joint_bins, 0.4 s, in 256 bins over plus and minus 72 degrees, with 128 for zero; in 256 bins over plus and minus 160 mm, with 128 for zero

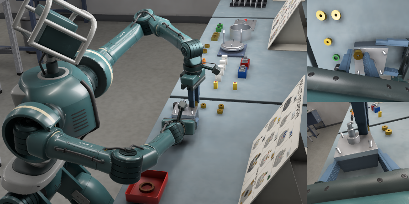R joints 83 11 -102 93 -37 10 -63, 398 219 28, -4 96 -29, 100 5 0, 84. L joints -50 124 56 109 110 -84 -148, 425 282 72, 0 0 -100, -22 -98 0, 28. Torso joints 279. Base. Camera 798 -1342 943, -28 84 -46, 96 28 -7

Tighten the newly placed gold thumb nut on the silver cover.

128 128 128 128 128 128 128 171 129 129 127 128 129 129 138 66 128 128 128 128
